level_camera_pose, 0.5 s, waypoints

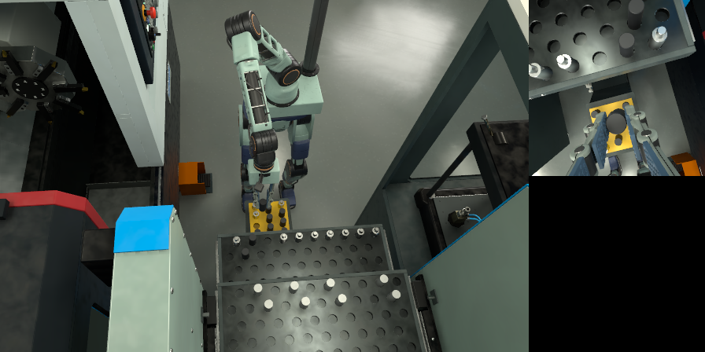R 49 1367 621, 2 97 -26, -100 0 -8, 24. Base. Camera 1723, 3 88 47, 100 -4 0
R512842405502597474400500492024 B500500500

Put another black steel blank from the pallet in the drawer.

R516835383502597474400500492014
